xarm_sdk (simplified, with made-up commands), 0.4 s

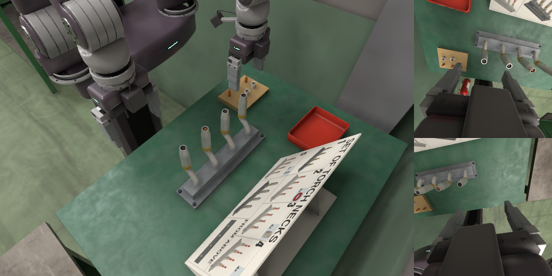R 356 -217 1167, 0 0 -100, 0 -100 0, 94. L 403 99 1114, 0 0 -100, 0 -100 0, 94. Base. Camera 712 -365 1581, -43 42 -80, 74 67 -5
right.set_servo_cartesian([356.0, -216.9, 1167.2, -179.8, 0.3, 0.0])
right.set_gripper_position(850)
left.set_servo_cartesian([403.3, 99.2, 1113.9, -179.8, 0.2, 0.0])
left.set_gripper_position(850)
base.move(0.0, 0.0, 0.0)

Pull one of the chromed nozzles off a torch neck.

right.set_servo_cartesian([352.8, -213.6, 1168.8, -179.9, 0.0, 0.0])
left.set_servo_cartesian([400.1, 102.3, 1114.7, -180.0, 0.1, 0.0])
base.move(-0.9, 0.7, 0.0)
